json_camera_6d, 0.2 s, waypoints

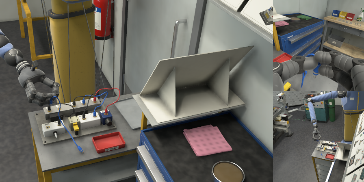R -344 35 1446, 68 67 -30, -64 33 -70, 0, tips 0 -13 160, 15 2 157, -15 11 162. Base. Camera 1116, 6 -82 -57
{"arm": {"position": [-0.344, 0.035, 1.446], "rotation": [0.372, -0.659, -0.654, -0.636, 0.332, -0.697], "gripper": 0.000, "thumb": [0.000, -0.013, 0.160], "index": [0.015, 0.002, 0.157], "middle": [-0.015, 0.011, 0.162]}, "base": [0.000, 0.000, 0.000]}

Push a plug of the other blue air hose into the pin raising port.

{"arm": {"position": [-0.354, 0.055, 1.471], "rotation": [0.320, -0.723, -0.613, -0.634, 0.318, -0.705], "gripper": 0.000, "thumb": [0.000, 0.003, 0.149], "index": [0.015, -0.004, 0.154], "middle": [-0.015, -0.004, 0.153]}, "base": [0.000, 0.000, 0.000]}
